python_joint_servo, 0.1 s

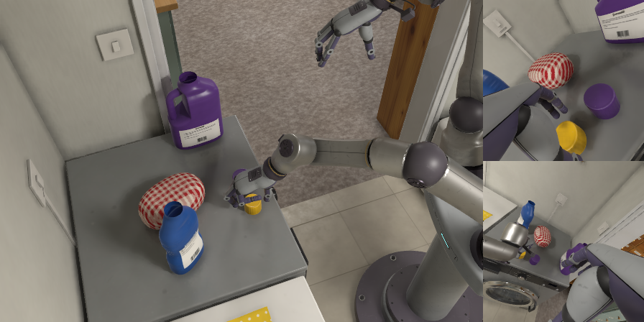R joints -37 -2 94 -38 70 37, 411 -214 1226, 0 0 -100, 100 0 0, 106, tips 16 -12 136, 28 115 137, 6 116 138, -18 116 134. L joints -29 58 76 -64 37 72, 677 -45 889, 0 1 -100, -100 0 0, 72, tips 17 -7 137, 27 -95 138, 5 -96 138, -11 -30 88. Camera 703 725 2013, -1 -63 -78, -100 7 -5
right.servo_j([-0.639, -0.041, 1.633, -0.661, 1.227, 0.646])
right.gripper.move(0.106)
right.move_thumb(0.016, -0.012, 0.136)
right.move_index(0.028, 0.115, 0.137)
right.move_middle(0.006, 0.116, 0.138)
right.move_ring(-0.018, 0.116, 0.134)
left.servo_j([-0.511, 1.016, 1.325, -1.112, 0.640, 1.263])
left.gripper.move(0.072)
left.move_thumb(0.017, -0.007, 0.137)
left.move_index(0.027, -0.095, 0.138)
left.move_middle(0.005, -0.096, 0.138)
left.move_ring(-0.011, -0.030, 0.088)

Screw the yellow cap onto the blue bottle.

left.servo_j([-0.502, 1.024, 1.345, -1.151, 0.621, 1.303])
left.move_middle(0.005, -0.095, 0.138)
